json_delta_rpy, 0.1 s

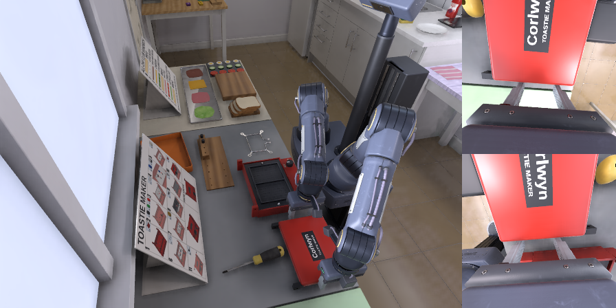R 315 318 847, 0 -4 -100, 100 0 0, 60. L 311 556 852, 0 -3 -100, -100 0 0, 60. Base. Camera 662 840 1691, -14 -71 -69, -98 20 -1

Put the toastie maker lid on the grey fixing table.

{"right": {"position": {"x": -0.1, "y": -1.4, "z": 0.1}}, "left": {"position": {"x": 0.3, "y": 1.0, "z": 0.1}}}
